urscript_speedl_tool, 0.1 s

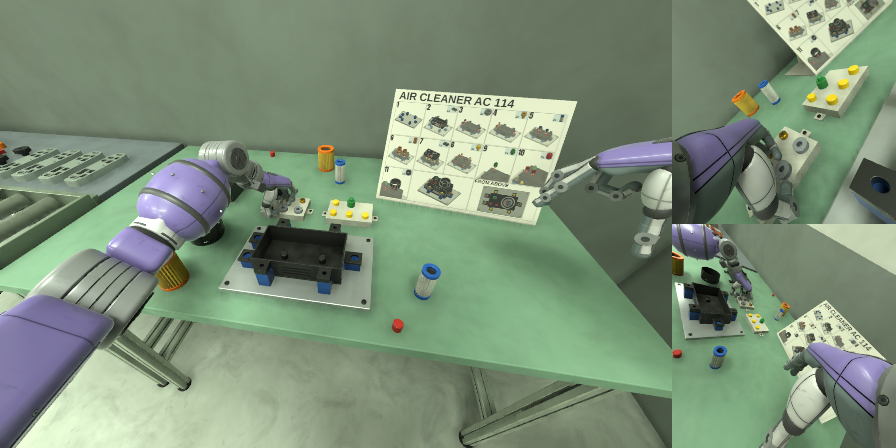R 350 215 252, 0 100 -1, -43 1 90, 96, tips 15 -12 123, 23 106 124, 6 106 125, -10 41 66. L -145 405 516, 1 100 1, -55 2 -83, 20, tips 17 -23 106, 17 -71 107, 6 -43 75, -10 -40 66. Base. Head 0 41. Camera 1267, 0 66 75, 100 0 0

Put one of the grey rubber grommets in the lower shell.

speedl(in_tool([0.000, 0.000, 0.000, 0.00, 0.00, 0.00]), a=5) # right
rq_move(0) # right
set_thumb([0.000, 0.000, 0.000]) # right
set_index([0.000, 0.000, 0.000]) # right
set_middle([0.000, 0.000, 0.000]) # right
set_ring([0.000, 0.000, 0.000]) # right
speedl(in_tool([0.000, 0.000, 0.000, 0.00, 0.00, 0.00]), a=5) # left
rq_move(222) # left
set_thumb([0.000, 0.000, 0.000]) # left
set_index([0.000, 0.000, 0.000]) # left
set_middle([0.000, 0.000, 0.000]) # left
set_ring([0.000, 0.000, 0.000]) # left
set_base([0.000, 0.000, 0.00])
set_head([0.00, 0.00])
